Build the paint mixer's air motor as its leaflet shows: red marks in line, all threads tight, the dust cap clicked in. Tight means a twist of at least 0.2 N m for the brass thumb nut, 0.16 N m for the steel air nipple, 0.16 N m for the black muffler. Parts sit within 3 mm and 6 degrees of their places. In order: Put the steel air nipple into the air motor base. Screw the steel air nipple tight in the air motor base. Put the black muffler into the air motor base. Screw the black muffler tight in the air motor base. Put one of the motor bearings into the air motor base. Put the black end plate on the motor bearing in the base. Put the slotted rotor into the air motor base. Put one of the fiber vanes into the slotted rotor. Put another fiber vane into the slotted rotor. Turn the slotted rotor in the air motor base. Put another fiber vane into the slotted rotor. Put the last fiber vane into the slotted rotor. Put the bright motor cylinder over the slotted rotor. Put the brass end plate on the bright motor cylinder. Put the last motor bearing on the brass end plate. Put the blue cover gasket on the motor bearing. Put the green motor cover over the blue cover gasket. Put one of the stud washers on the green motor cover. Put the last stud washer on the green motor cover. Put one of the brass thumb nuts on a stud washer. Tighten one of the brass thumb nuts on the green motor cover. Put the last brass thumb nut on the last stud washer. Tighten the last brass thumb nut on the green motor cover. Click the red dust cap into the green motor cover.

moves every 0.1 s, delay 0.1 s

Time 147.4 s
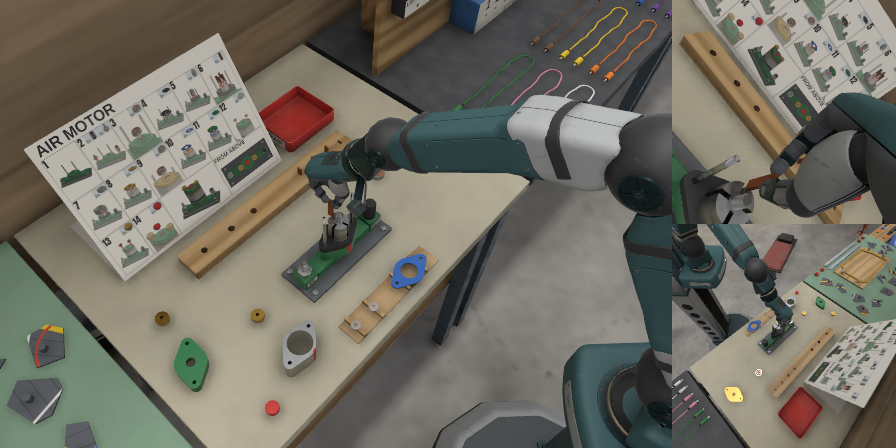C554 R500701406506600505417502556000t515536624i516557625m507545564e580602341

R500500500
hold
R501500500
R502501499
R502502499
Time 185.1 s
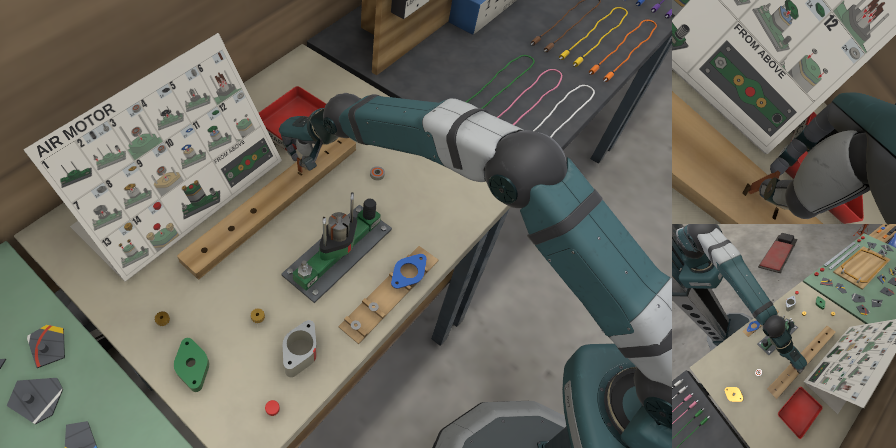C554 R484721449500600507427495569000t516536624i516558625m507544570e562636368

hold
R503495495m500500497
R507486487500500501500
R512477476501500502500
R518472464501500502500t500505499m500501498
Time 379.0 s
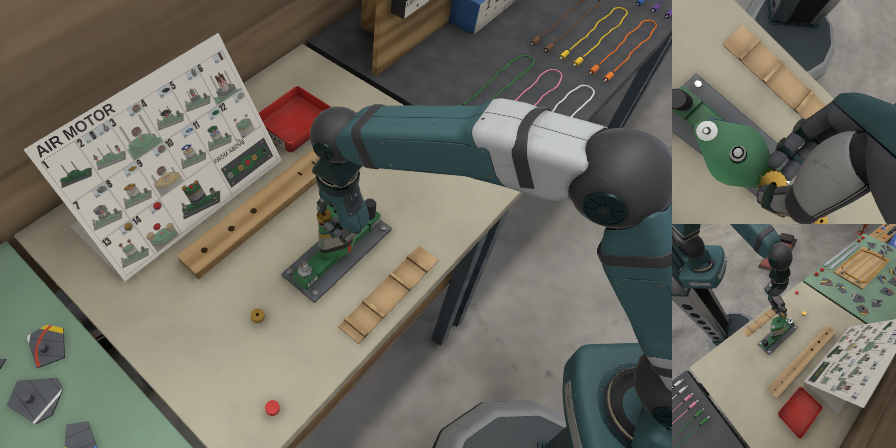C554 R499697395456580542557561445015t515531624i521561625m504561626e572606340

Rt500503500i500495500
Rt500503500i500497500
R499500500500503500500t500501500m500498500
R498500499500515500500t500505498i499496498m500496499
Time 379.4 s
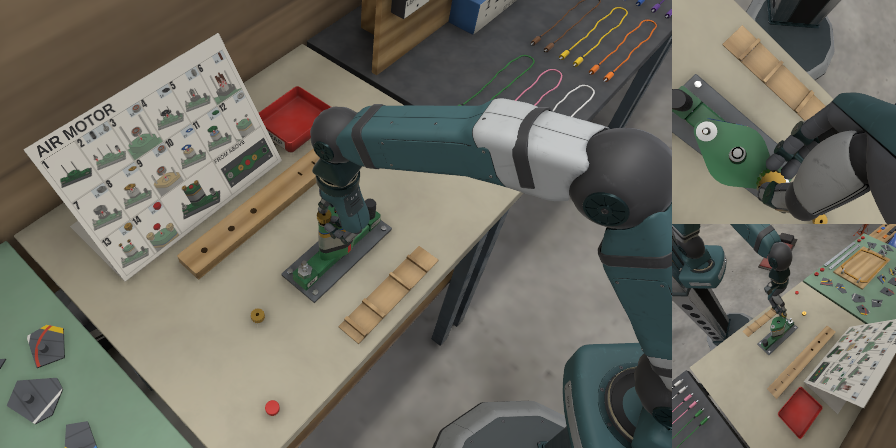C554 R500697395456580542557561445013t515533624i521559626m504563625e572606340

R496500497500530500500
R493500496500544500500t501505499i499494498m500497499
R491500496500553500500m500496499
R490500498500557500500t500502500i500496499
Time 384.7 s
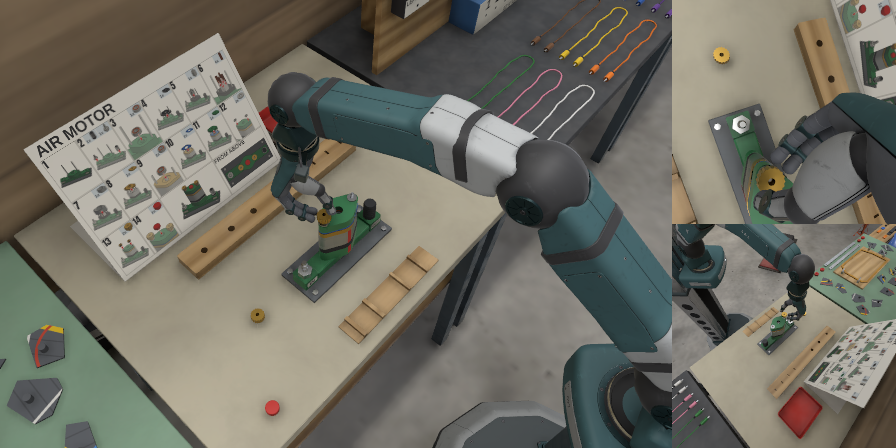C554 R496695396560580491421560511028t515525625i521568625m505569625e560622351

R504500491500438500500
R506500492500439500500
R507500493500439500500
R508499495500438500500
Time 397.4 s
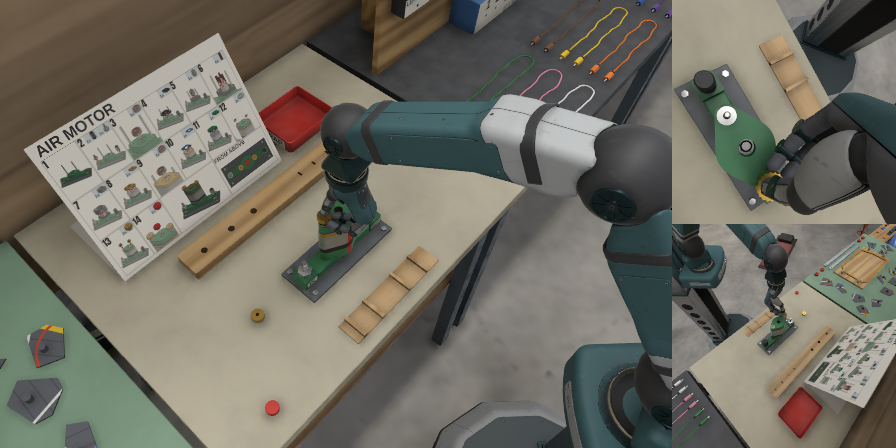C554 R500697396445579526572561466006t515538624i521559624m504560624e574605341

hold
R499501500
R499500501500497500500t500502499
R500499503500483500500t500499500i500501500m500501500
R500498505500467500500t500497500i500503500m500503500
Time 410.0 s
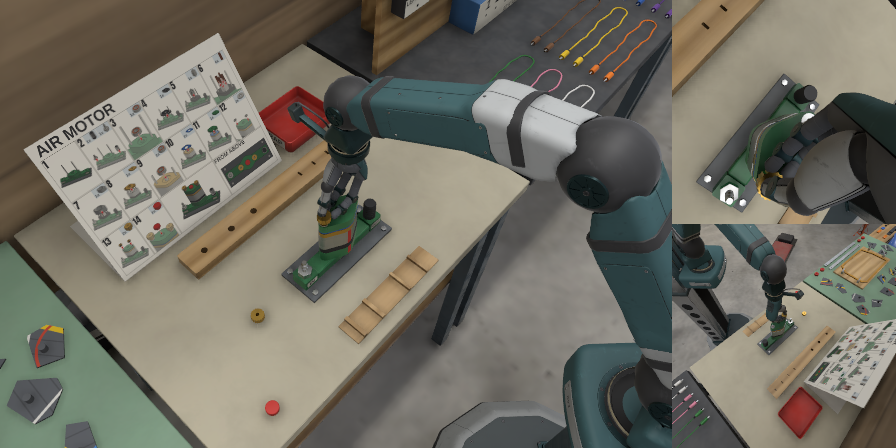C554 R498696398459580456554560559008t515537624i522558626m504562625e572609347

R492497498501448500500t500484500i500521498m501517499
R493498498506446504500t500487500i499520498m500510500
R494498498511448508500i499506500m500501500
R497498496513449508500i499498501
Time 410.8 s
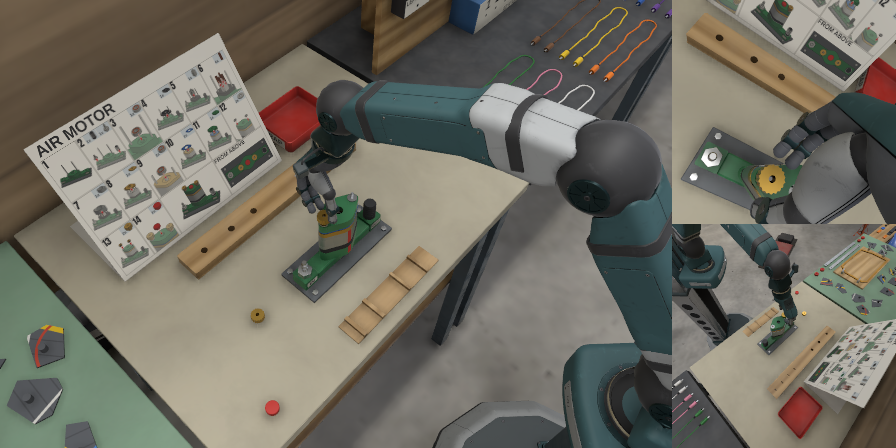C554 R497696397523591466439541568041t515519624i521576625m504575625e572609346

R500501493521461507500
R502502493525467511500
R503503493527472513500
R504505494524479513500
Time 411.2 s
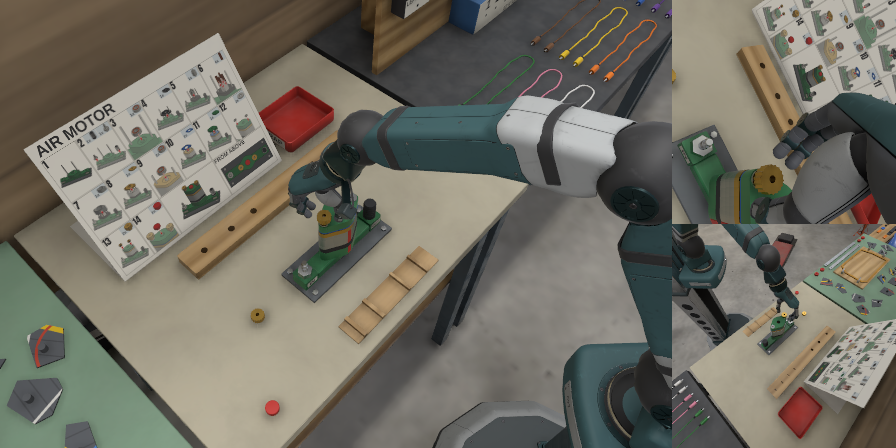C554 R497697396520598510408515535041t515519624i521575625m504575625e578603339

R504506495519486510500t500504500i500496500m500496500
R502504498511492506500
Rt500504500i500496500m500496500
Rt500504500i500496500m500496500
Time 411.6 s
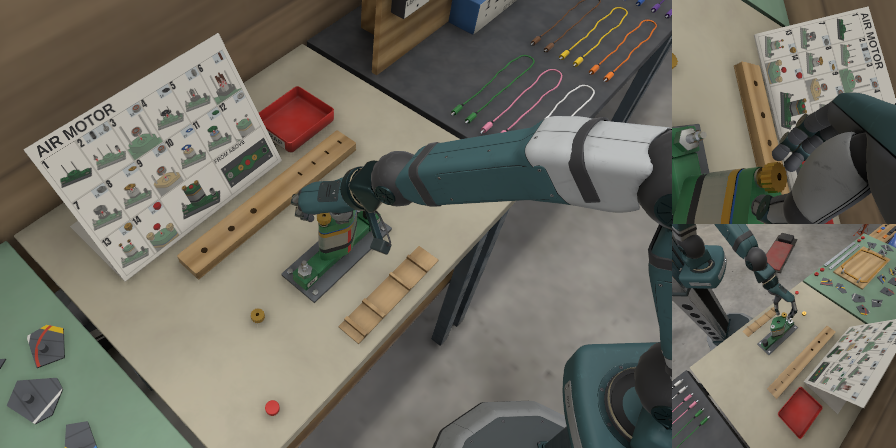C554 R498698395504594535402497519034t515522624i521571625m504571625e584598333

Ri500496500m500496500
Rt500503500i500496500m500496500
Rt500504500i500496500m500496500
Ri500496500m500496500
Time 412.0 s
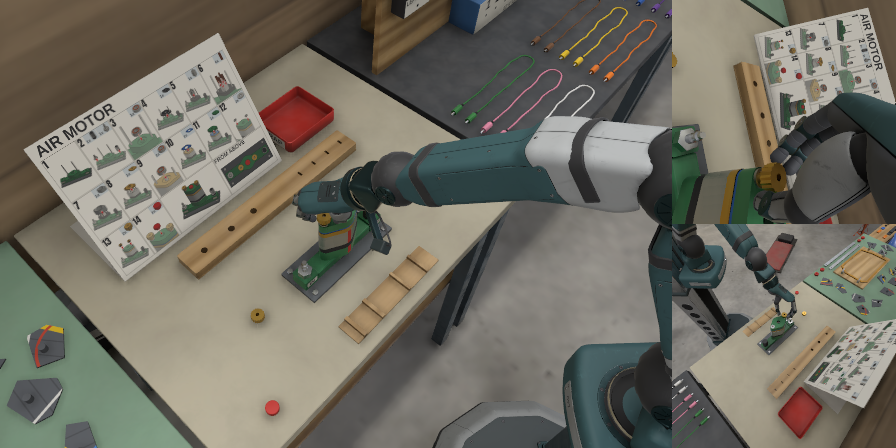C554 R498698395504594534402497519027t515525624i521567625m504567625e584598333

R500500500500500500500t500504500i500496500m500496500
Rt500504500i500501500m500496500
Rt500504500m500496500
Rt500504499i500496499m500499499
Rt501514496i500489497m500496498
Rt501515495i500488497m501495498
R500500500499501500500t502518494i499488496m501494497
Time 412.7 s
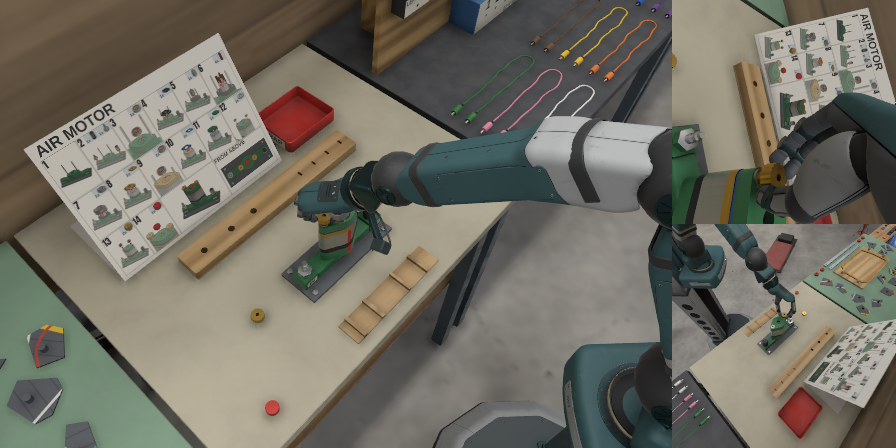C554 R498698395504594534402497519019t515530624i521564625m504563625e584598333

R500500501494507502500t502519494i499487496m501494498
R499500502489514503500t502520493i499486495m500493497
R499500503486518504500i499485496
R500500503485520505500t504521492m500492497
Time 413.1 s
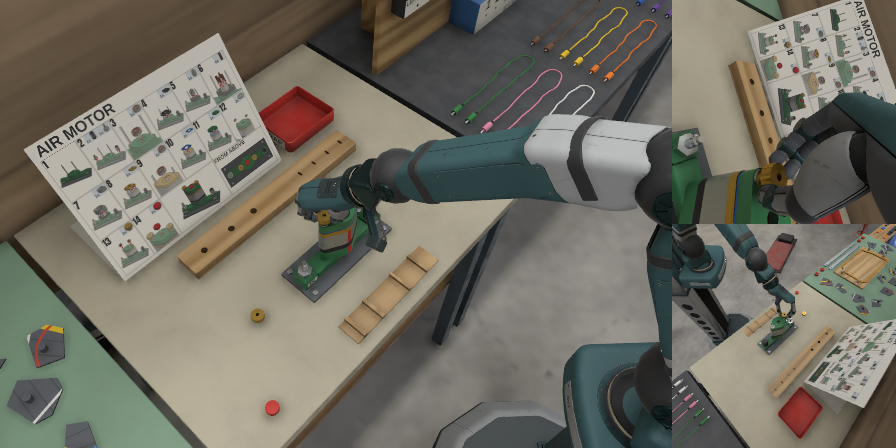C554 R498698395505596526404497528017t514531624i521563625m504562625e584599334

R501500504486520507500t506524491i499485495
R501500504487521508500t507527490i499483494m500491497
R502500503487521509500t508528489i499483493
R502500503488521509500
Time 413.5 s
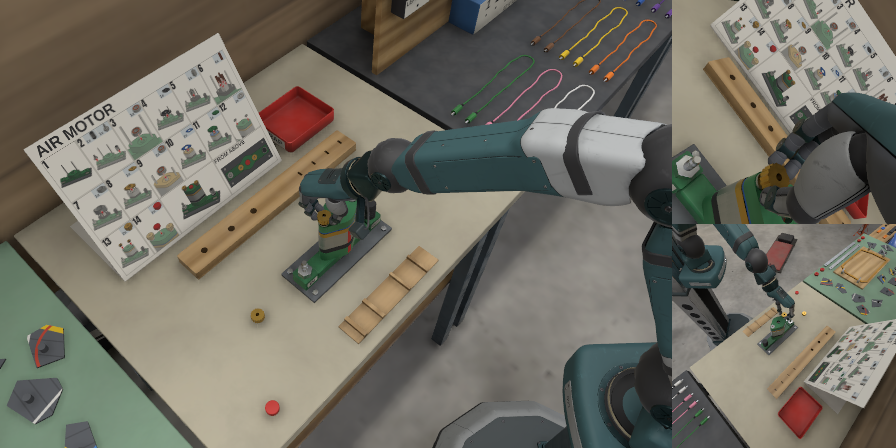C554 R497698395500600506416497555016t512531624i521562625m504562624e583599335

R503500503489520510500
R503500503489520511500
R503500503490521513500
R503501502491520514500
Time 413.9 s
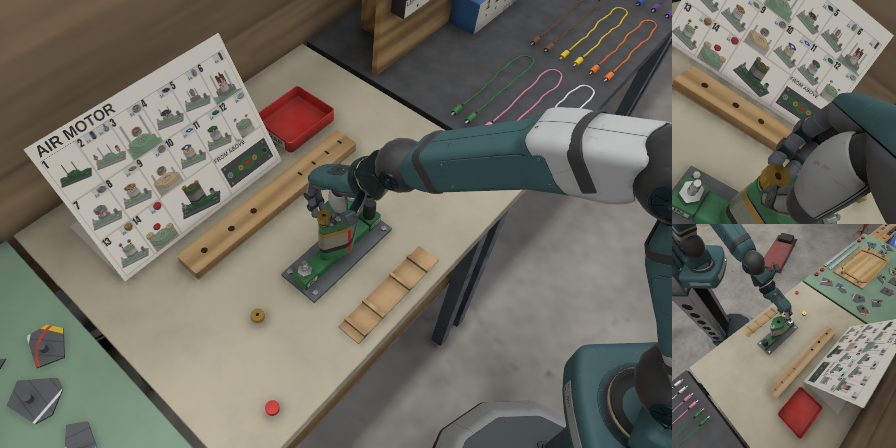C554 R498698396485599491436497577016t512531624i521562625m503561624e584599335

R503501502492518514500t510528489i499482493
R503501502493515513500
R502501502496510508500
hold
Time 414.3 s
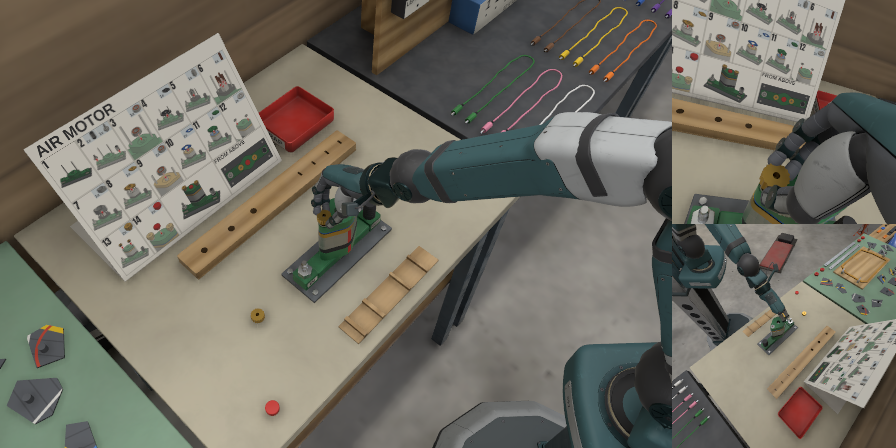C554 R498698396464592486458497591016t512531624i522562625m503561624e586598335

hold
R499499501t508522493i499486495m501494498
R499498501500499499500t503507498i499495498m500498499
R498497501504493494500t500499500i500501500m500501500
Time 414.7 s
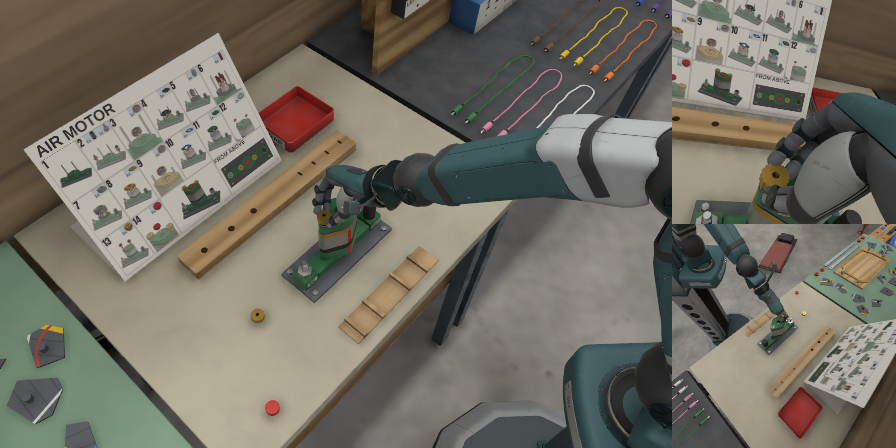C554 R498698396461591486461498592016t512531624i522562625m504561624e586598335

R497497501507484487500t500497500i500503500m500503500
R496497500511477483500t500496500i500505500m500505500
R496498498514472481500t502489500i500512500m500512501
R496499497516470483500t503488500i499510500
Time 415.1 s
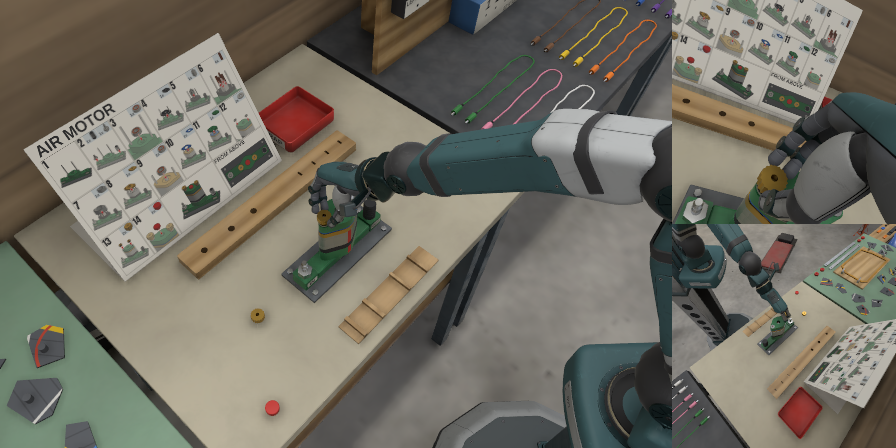C554 R498697396478597489443497582023t512527624i522565625m504564624e585598335

R496500496517470485500t503493500
R498500496516473488500t502499500m501503500
R499501496515476490500
R499501496514480493500
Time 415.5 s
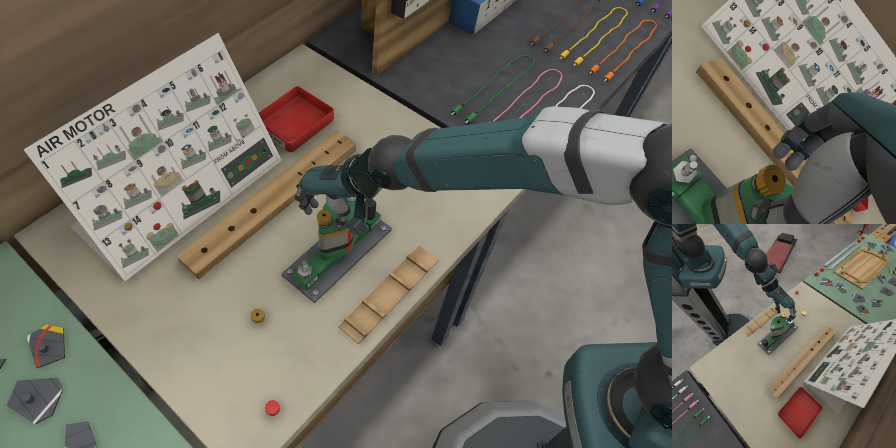C554 R497697396501600508415497552042t515517624i521575625m504574625e583599335

R499502497511484495500t500506500i500495500m500495500
R499502498507491498500
R500501499i500495500
Rt500504500i500495500m500495500
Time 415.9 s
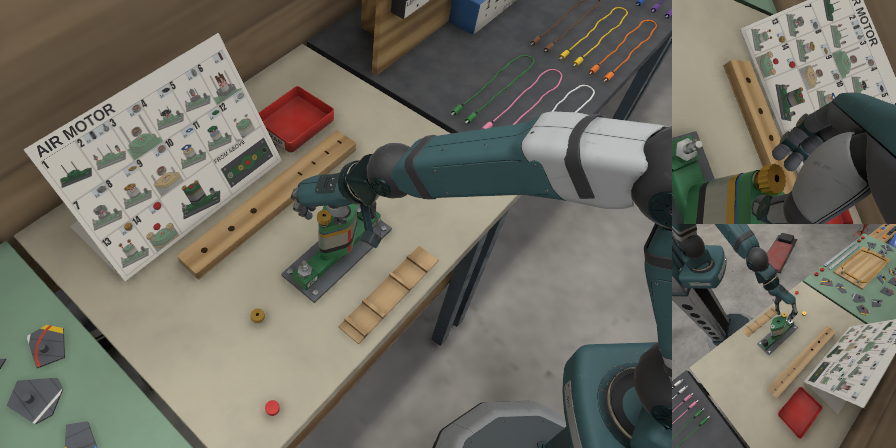C554 R497698396505597524405497530034t515522624i521572625m504571625e583599334

Ri500495500m500495500
Rt500503500i500495500m500495500
Rt500503500i500495500m500495500
Rt500503500i500495500m500495500
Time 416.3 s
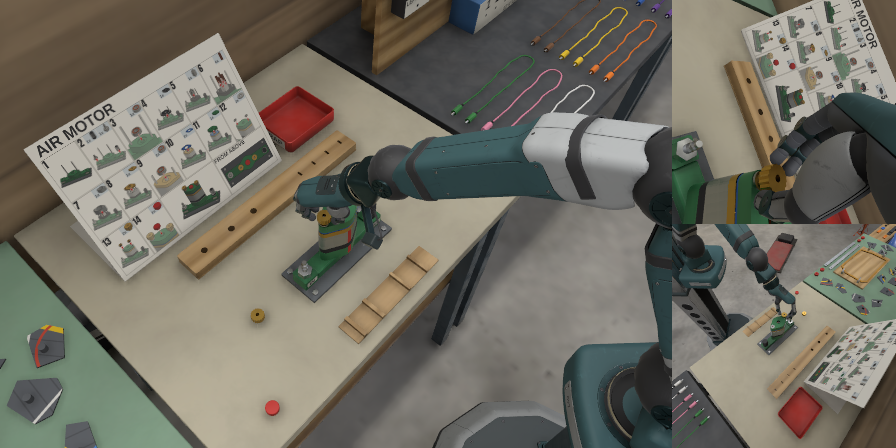C554 R497698395505597525405497530025t515526624i521566625m504566625e583599334

Rt500504500i500495500m500495500
Rt500499500i501500500m500495500
Rt501510498i500493498m500497499
Rt502521493i499486495m500494497
R500500500499501500500t502523493i499485495
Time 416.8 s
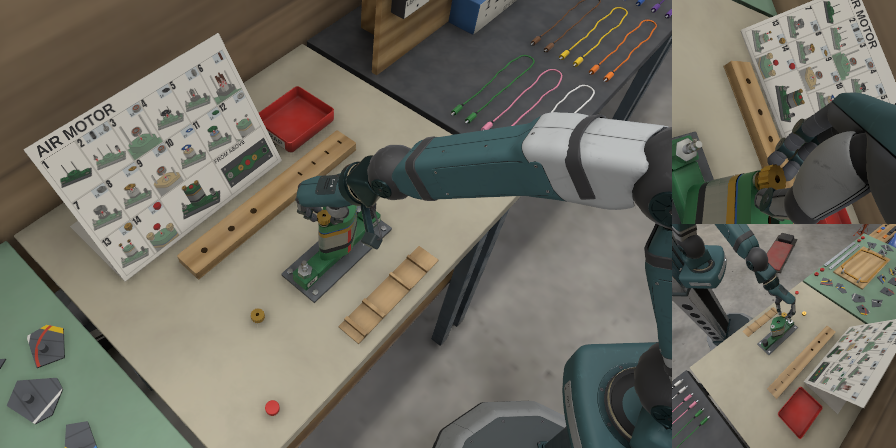C554 R497698395505597525405497530019t515528624i521562625m504561626e583599334

R500500501495507501500t502520493i499487495
R501499503490513504500t502521494i499485495m501492497
R501499503487518506500i499486495
R502500503487520507500t502522493i499485495
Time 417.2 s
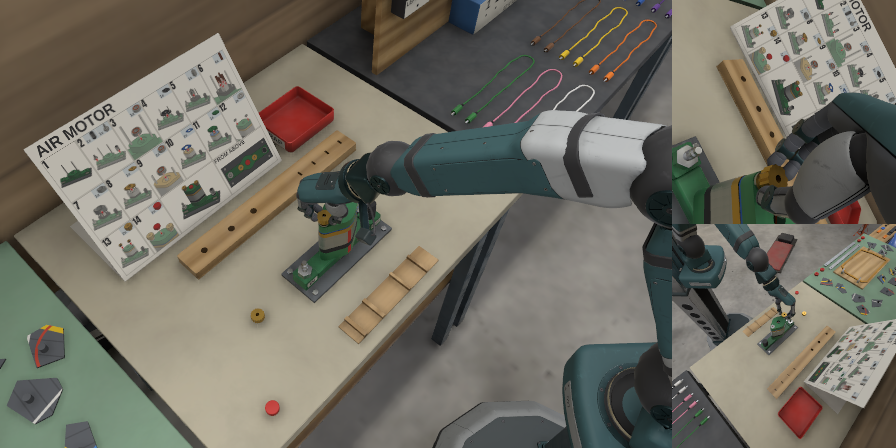C554 R497698395504599515409497542017t515529624i521561625m504561625e583599335

R502500503487520508500t504525491i499484494m500490496
R502501503488520508500t505527489i499483493m500489495
R503501503488520509500t507529489i498483493m500488495
R504501503489520510500
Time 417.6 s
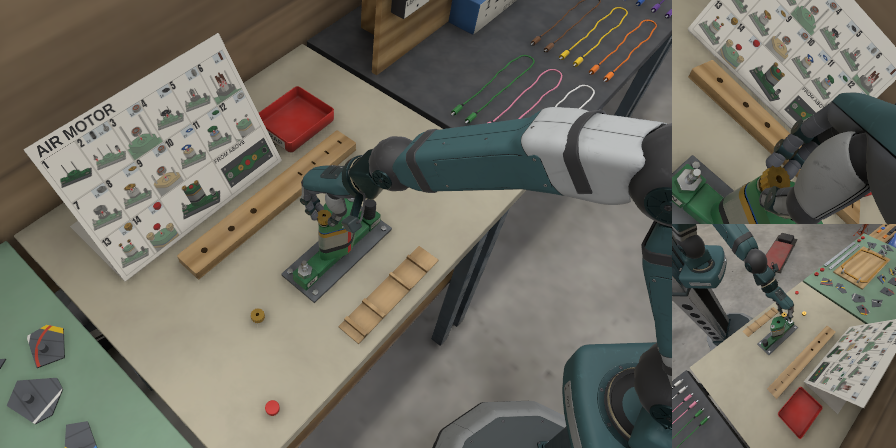C554 R497698395493600496427498568015t511531624i523559625m504562625e584599336

R504501503490519511500
R504501503492517510500
R504501502495510507500t510528489
hold
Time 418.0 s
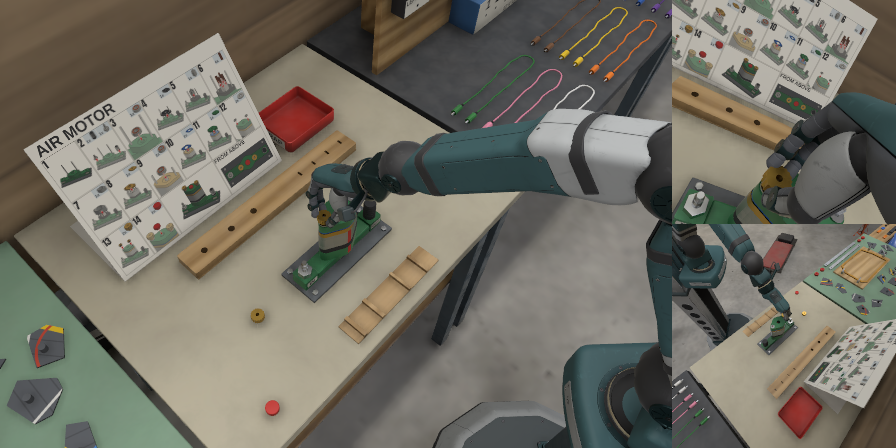C554 R497698396478597488444497583015t511531624i522560625m503562625e585599335

hold
Rt509521493i499486495m501491497
Rt503507498i499495498m500497499
Rt500499500i500501500m500501500
Rt499497500i499503500m500503500
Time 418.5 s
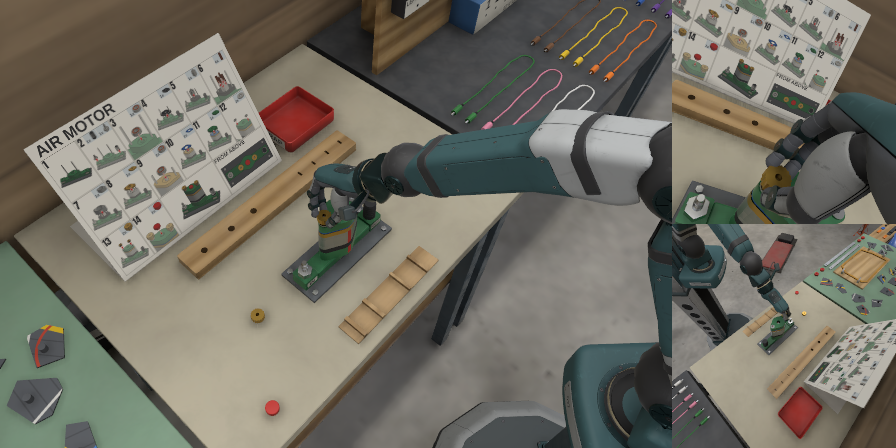C554 R497698396477597488444497583016t511530624i523561626m503562625e585599335

Rt500495500i499505500m500505500
Rt502486500i500515499m500515499
Rt503488501i499516499m500512500
R500500500500500500500t503492501i499511500
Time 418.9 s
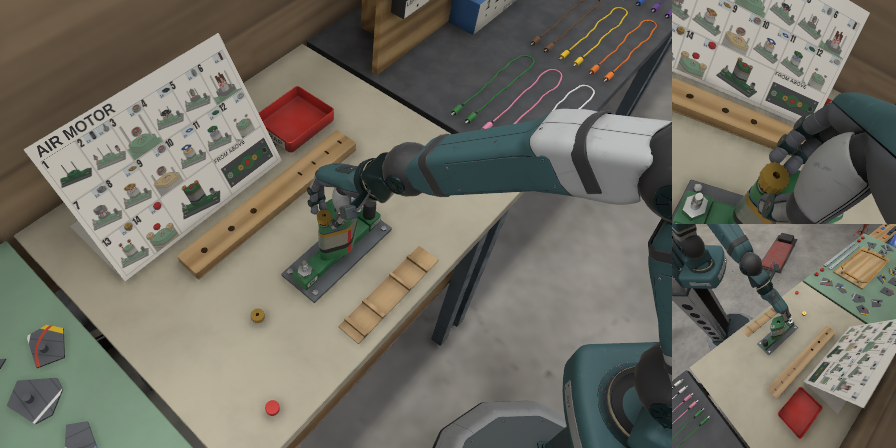C554 R498698396477597488445497583035t512521624i522571625m503572625e585599335

Rt502498500i499502500m501502500
hold
Rt501502500i500496500m501498500
R500499500t501506500i500498500m500499500
R499498500501499499500t501501500i500499500m500501500
R499497500504491494500t501507499i500496499m500498499
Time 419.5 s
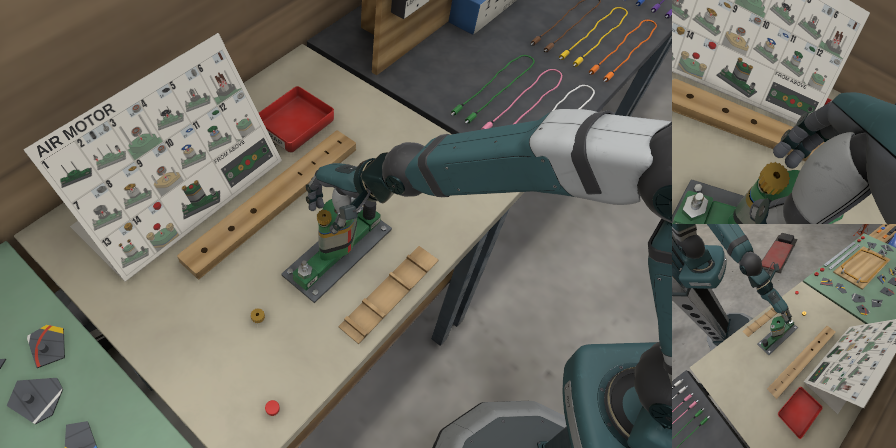C554 R498698396477597488445497583042t515518624i521575625m504576625e585599335

R498498499509482489500t500499500i500499500m500499500
R497500497513475486500
R497500496516472486500
R498500496517472487500
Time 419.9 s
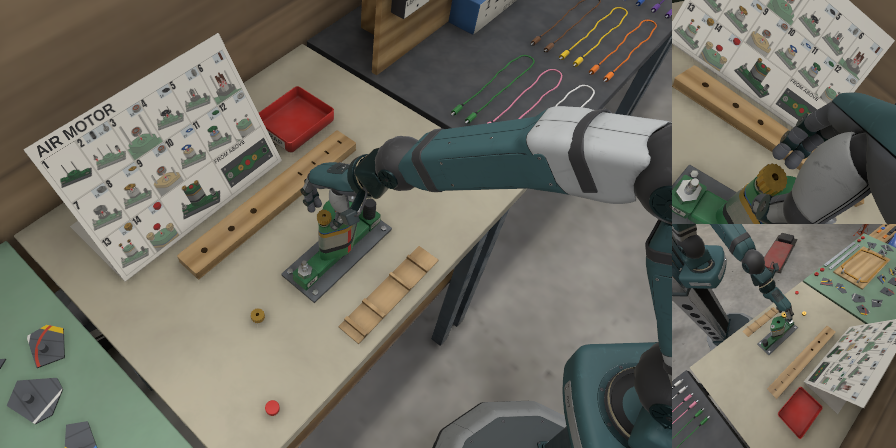C554 R498698396492600496428497569038t515521624i521574625m504575625e584599335

R499500497516474490500t500499500
R499501497514479493500
R499502498512484495500t500504500i500495500m500495500
R499502499507491497500
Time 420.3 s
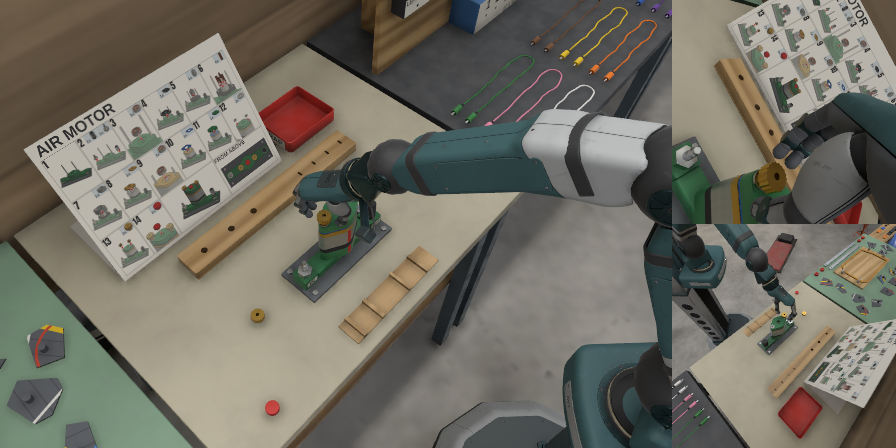C554 R498698396505598518408497538040t515519624i521574625m504575625e583599335

Ri500495500m500495500
Rt500504500i500495500m500495500
R500500500500500500500i500495500m500495500
Rt500504500i500495500m500495500
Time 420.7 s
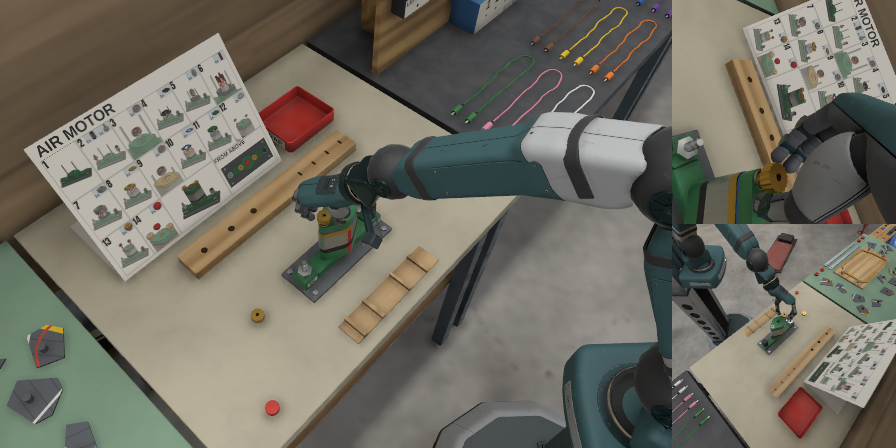C554 R497698396505597525405498530030t515523624i521569625m504569625e583599334

Rt500504500i500495500m500495500
Rt500504500i500495500m500495500
Rt500504500i500499500m500495500
Rt500499500m500495500
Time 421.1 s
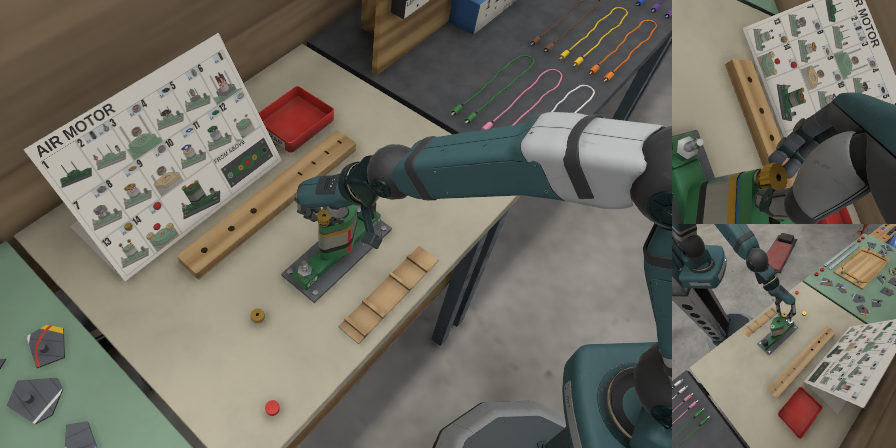C554 R497698396505597525405498530021t515527624i521564626m504563625e583599334

R500500500499501501500t500501500i500497499m500500499
R500500501495507502500t501512497i500489497m500497498
R501500502490513504500t502523493i499484495m500494497
R501499502487518506500
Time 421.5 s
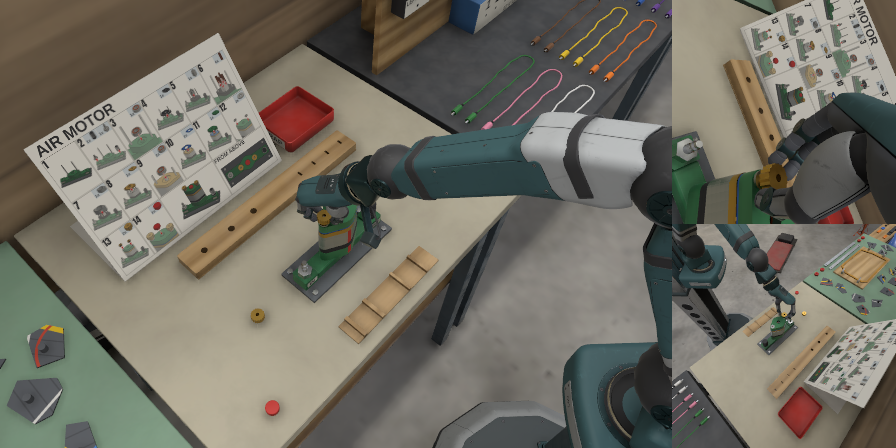C554 R497698396505597522406497534019t515528624i521563626m504561625e583599335

R502499503487520507500i499485495m500493498
R502499503487520508500t506524492i499484494m500492497
R502499503488520509500t508527490i499482493m501491496
R503499503489520510500t510529488i498481492m501490495
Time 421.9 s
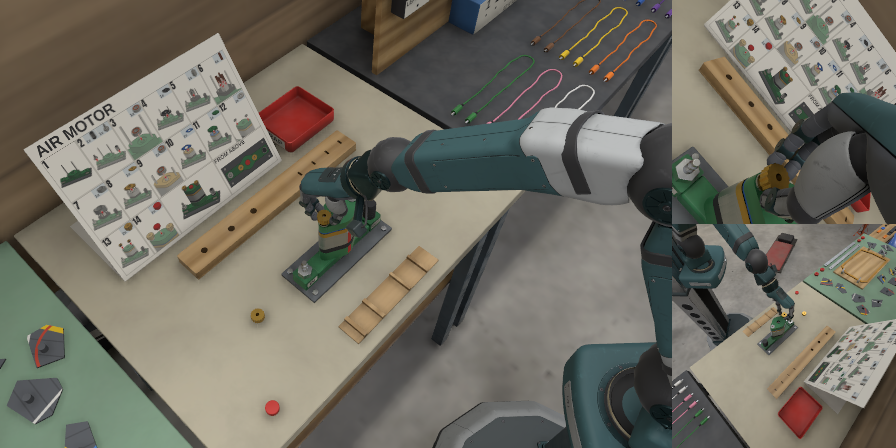C554 R497698396499600503418497558017t511529624i522561625m504561625e583599335

R503499503489520510500
R503500503490518510500t511529489m500489496
R504500503492516510500t508528489
R503500503495510507500
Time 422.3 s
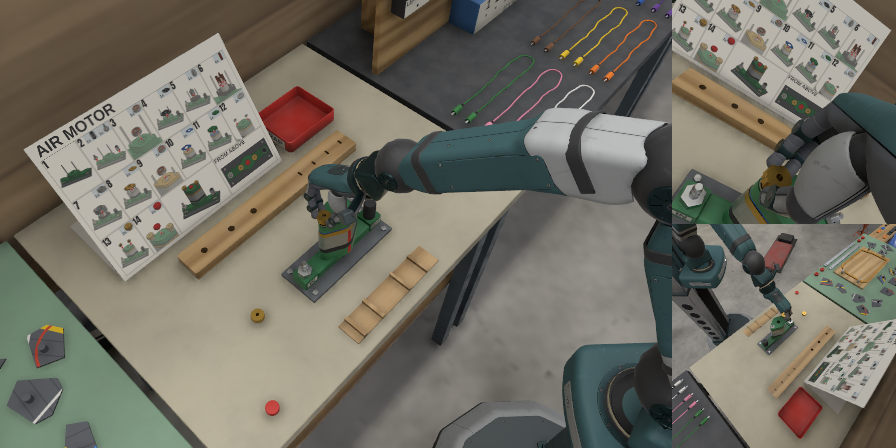C554 R497698396484598490437498578016t513531624i522560625m504562625e584599336

hold
R502500502
hold
Rt507521493i498486495m501491497
R502499502t503507498i499495498m500497499
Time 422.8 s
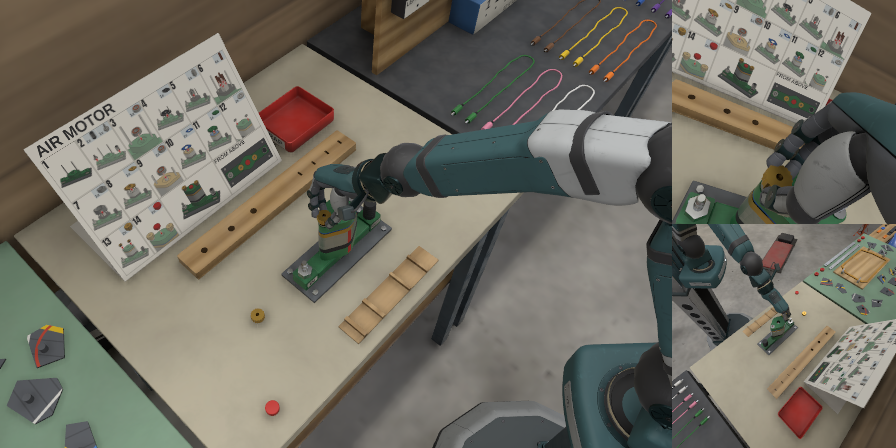C554 R497698396477597488445497583015t512531624i522560625m503562625e585599335

R502498502501499499500t500499500i500501500m500501500
R501498501504492495500t500497500i500503500m500503500
R500498500508484490500t500496500i500505500m500505500
R498499499512477487500t502488500i500513499m500512500
R497499498515474486500t502490500i499514499
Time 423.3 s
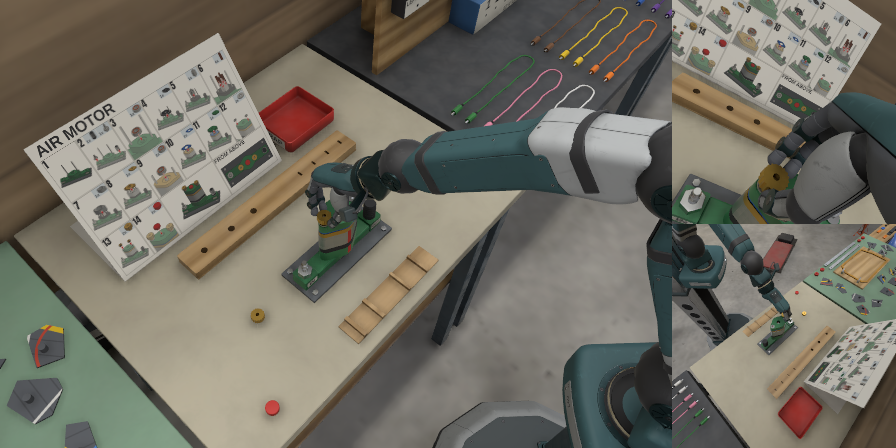C554 R498698396485598491436497577022t512527624i522565626m503565625e585599335

R497499497515474488500t502494500i499509499m501507500
R498500497515476490500t501499500i499502500
R499501497513480493500
R500502497510485495500t501506501i500496501m500495500
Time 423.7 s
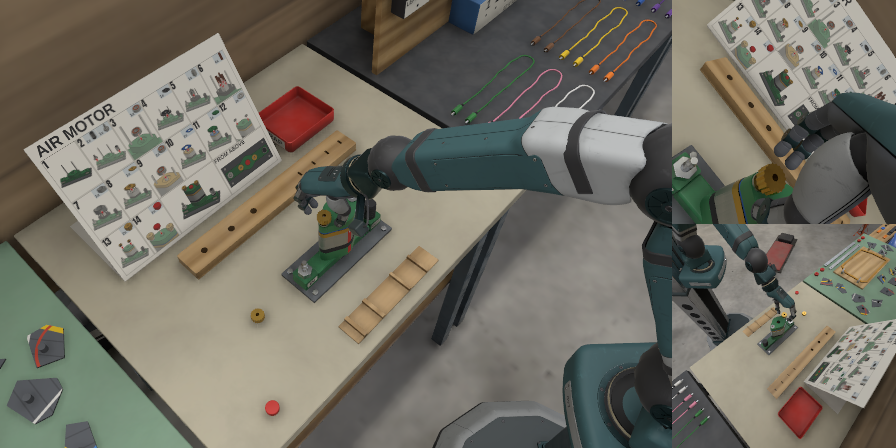C554 R497698396502599510413497549042t514518624i521577625m504575625e583599335

R500502498506492497500i500496500
R500501499502497499500t501505500i500496500m500495500
R499500500t500505500i500495500m500495500
Rt500505500m500495500
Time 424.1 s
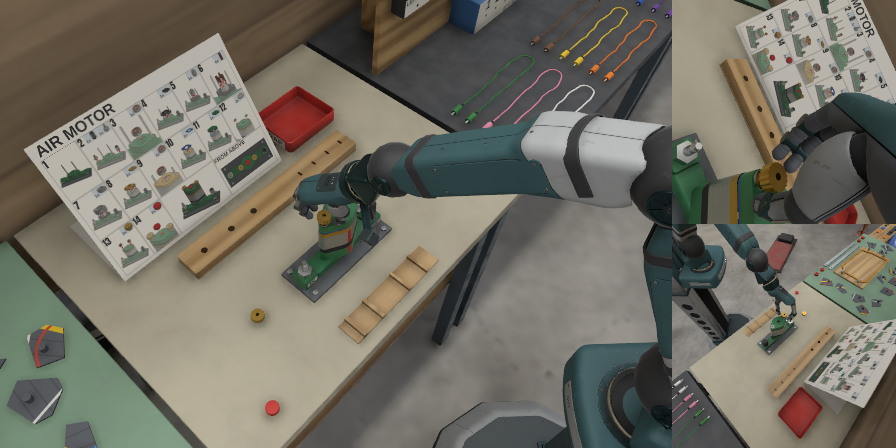C554 R497698396505598520407497536032t515524625i521572625m504570625e583599335

Ri500495500m500495500
Rt500505500i500495500m500495500
Rt500500499i500495500m500495500
Rt500499500i500495500m500495500
